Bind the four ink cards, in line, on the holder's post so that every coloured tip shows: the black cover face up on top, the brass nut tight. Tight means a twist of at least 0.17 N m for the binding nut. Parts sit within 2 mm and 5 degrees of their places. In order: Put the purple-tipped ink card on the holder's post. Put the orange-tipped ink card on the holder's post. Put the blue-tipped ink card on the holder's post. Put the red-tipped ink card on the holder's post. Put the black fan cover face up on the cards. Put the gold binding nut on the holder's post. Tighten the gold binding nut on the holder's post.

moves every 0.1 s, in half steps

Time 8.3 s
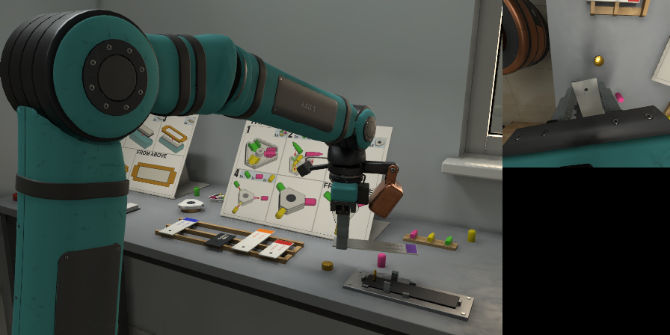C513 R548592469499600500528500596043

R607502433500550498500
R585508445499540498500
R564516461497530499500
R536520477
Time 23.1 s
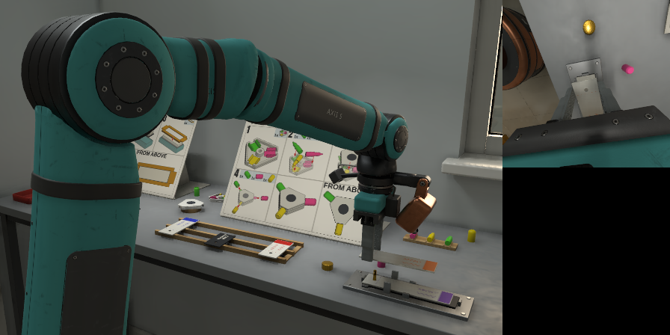C513 R558596463500600501551500586043

R511542491499510498500
R502526496
R499510498
hold
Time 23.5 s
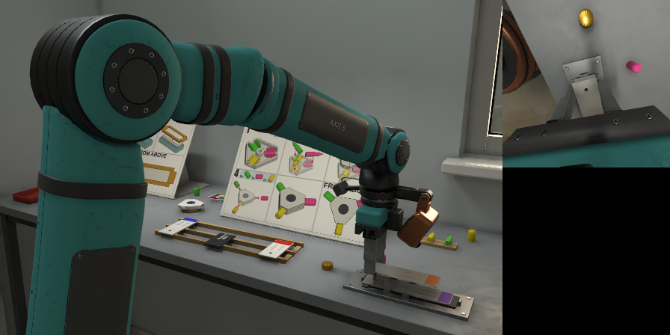C513 R559601463500600500553500585043

hold
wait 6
R501498497
R502500496
R502504496
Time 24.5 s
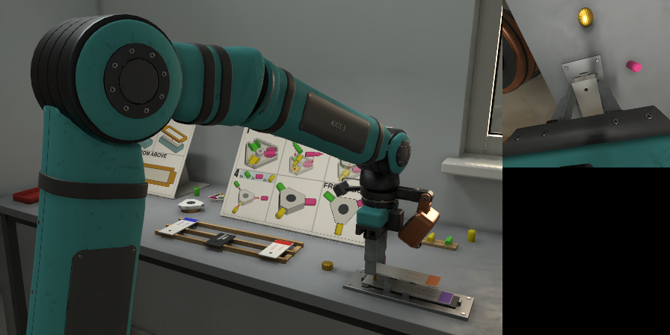C513 R559602463500600500553500585043

R501508497
R499510498
R499510498
R499508498
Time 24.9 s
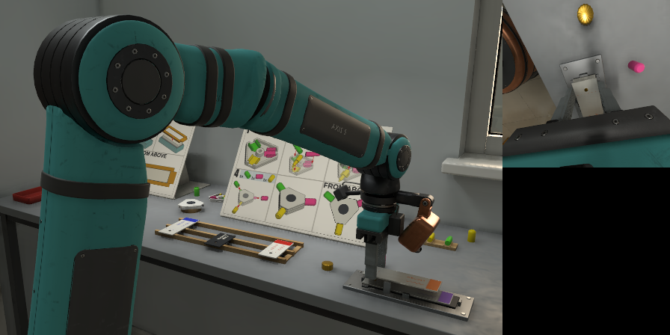C513 R559604462500600500553500585043

R501506497
R500502500
hold
R497500502
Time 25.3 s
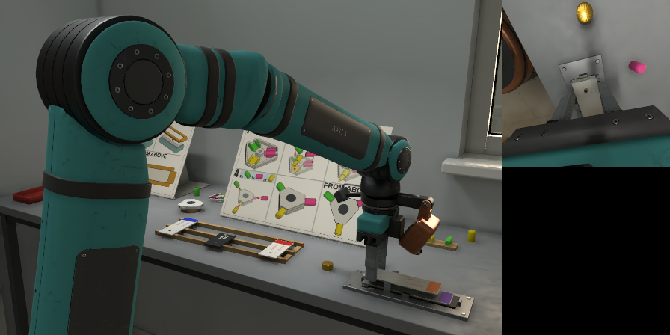C513 R560605463500600500553500585043

R496500500
R496500498
R500500496
R501504497
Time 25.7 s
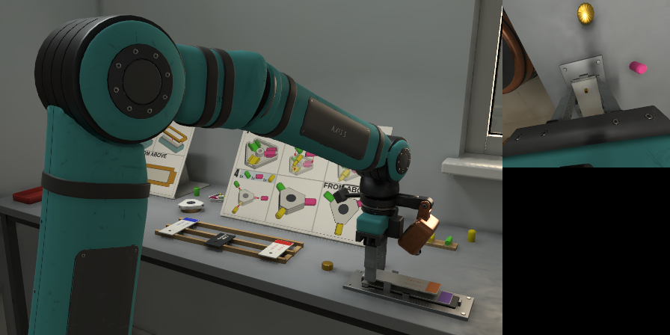C513 R559605462500600500553500585043

R502508499
R500508500
R499508498
hold
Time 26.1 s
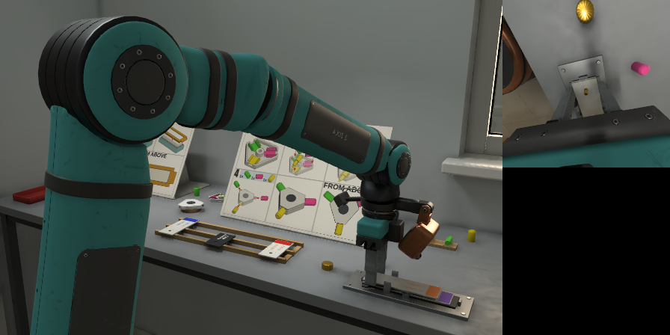C513 R560607462500600500553500585043

hold
hold
R499498498500500500515
hold
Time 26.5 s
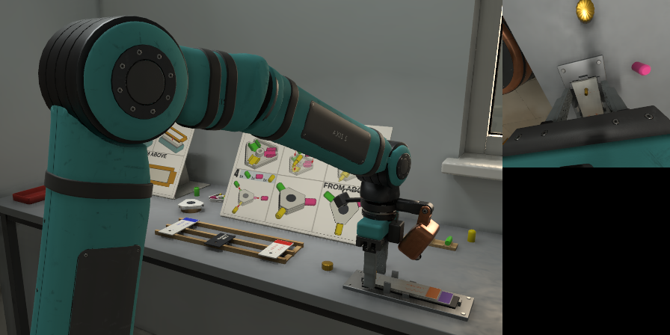C513 R560607462500600500553500585058

hold
hold
R497494499
R498482501
R498464501
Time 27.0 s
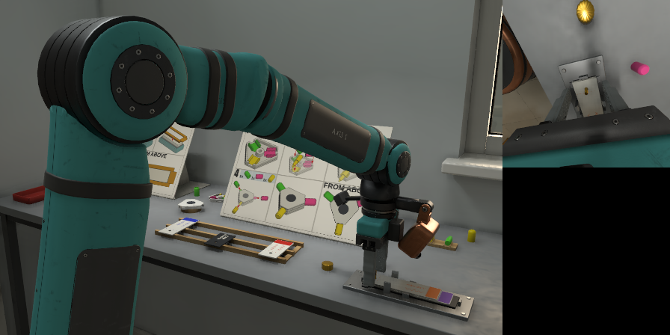C513 R560605463500600500553500585058

R493440504500496500500
R479424511500490500500
R444430532500478500500
R411452550500464500500
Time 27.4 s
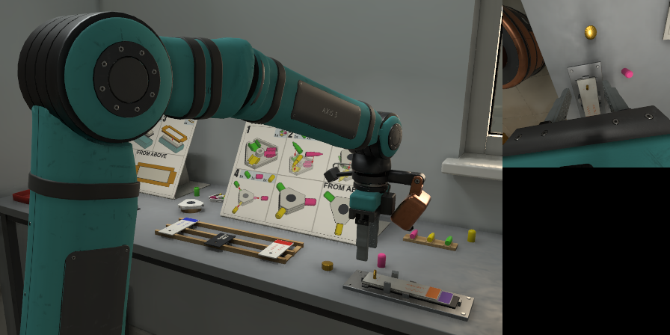C513 R553593466500600500545500589058

R387476565500454500500
R379488568501450502500
R380496569501450502500
R380498568501450502500
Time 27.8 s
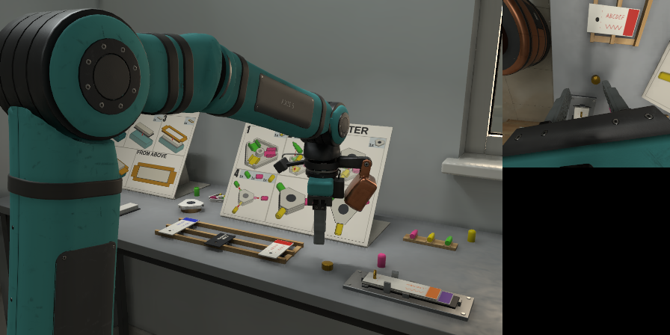C513 R532591479501600500514500599058

R380500567500450502500
R378498569500448502500
R377500569500448502500
R377500568502448500500
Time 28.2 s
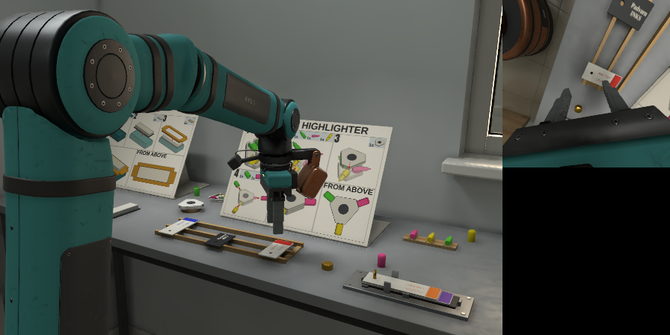C513 R509591492501600499481501598058

R379500567502450500500
R379498568501450502500
R378500570501450503500
R378500568501450503500
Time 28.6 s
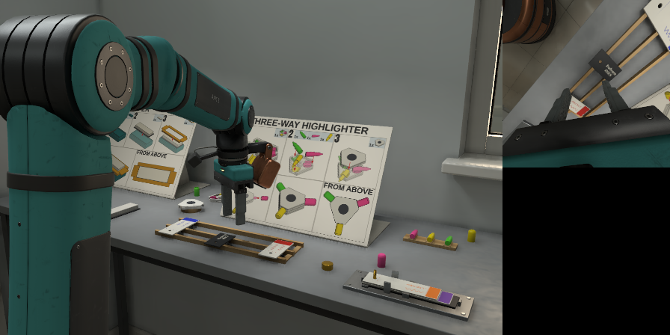C513 R486592505501600500450501587058

R377500567501450503500
R378498570501450503500
R380498570502450501500
R384500568502450501500
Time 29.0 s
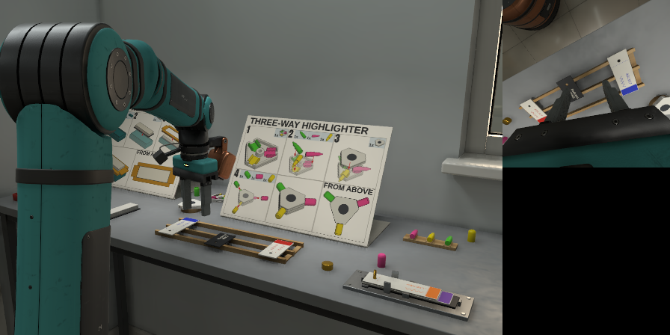C513 R464592519501600500425501566058

R396512559501456501500
R411526549501462502500
R441540531501476502500
R468546517501488502500
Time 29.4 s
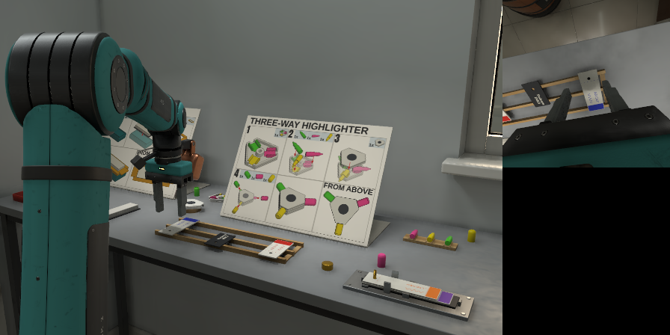C513 R449597527501600500413501549058

R489538504501496502500
R497522499
R501508497
hold
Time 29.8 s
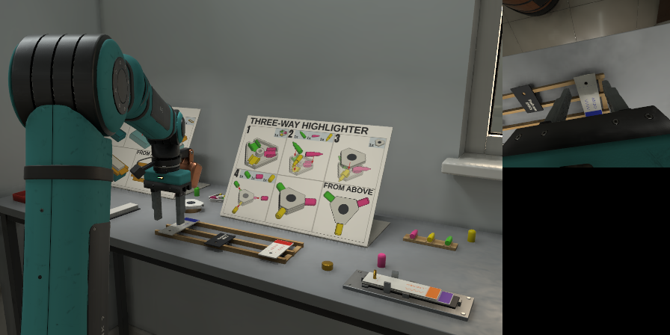C513 R448601528500600500412500548058

hold
R499498498
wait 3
R501508497500500500494
R500518496500500500492
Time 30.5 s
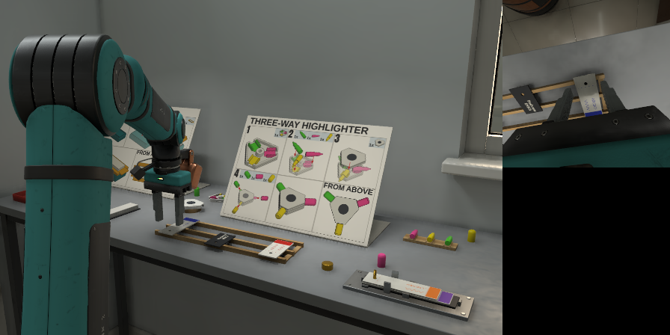C513 R448602528500600500412500548052

R499524498
R499522498
R499518498
R501514497
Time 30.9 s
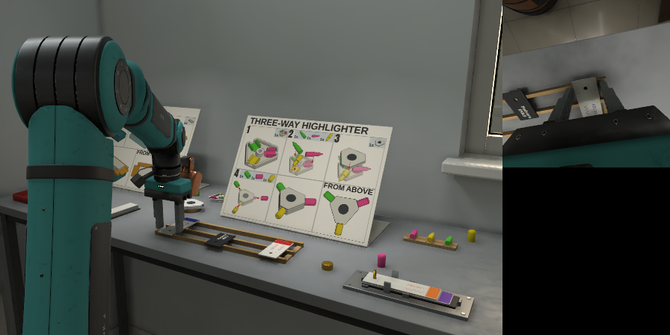C513 R448607528500600500412500548050

R501508497
hold
hold
R498498496500500500486
hold
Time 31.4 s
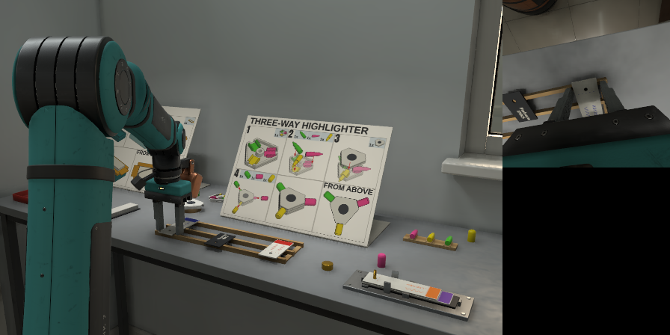C513 R448608528500600500412500548049

hold
hold
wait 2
R499484498
R501464497
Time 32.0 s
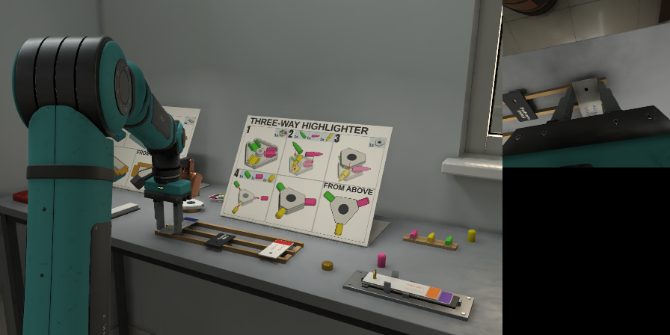C513 R448607528500600500412500548043

R506436494500504500500
R518420488500508500500
R550426470500520500500
R583446448500534500500
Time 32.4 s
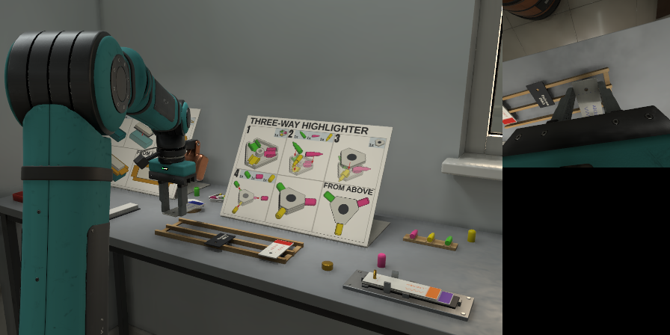C513 R452595526500600500415500553043

R609470433500544500500
R617486427500548500500
R620496429499550498500
R620498428500550497500
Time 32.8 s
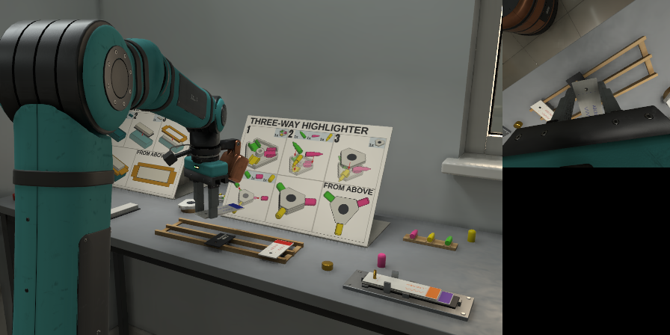C513 R476592512499600500438499578043

R620498429500550497500
R620498427500550497500
R619498428498550499500
R620498426498550499500
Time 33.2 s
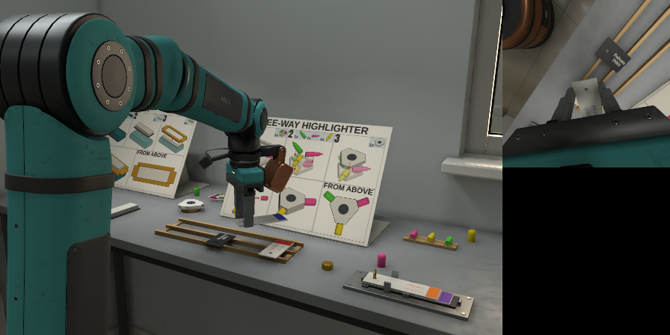C513 R498592499499600500466500594043

R621498426499550497500
R621498427499550497500
R621500427498550498500
R621500428500550498500
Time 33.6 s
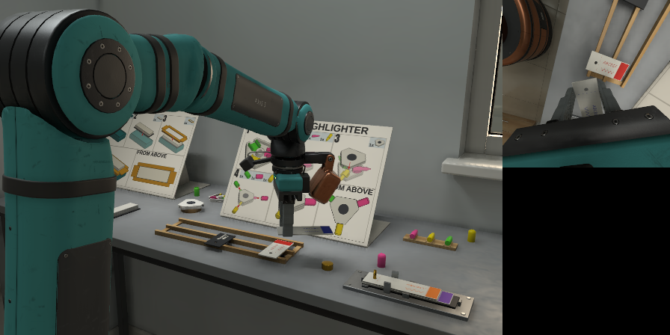C513 R520592485499600500498500600043

R623498427500550498500
R620496427500550498500
R621496427498550498500
R619500429498548498500
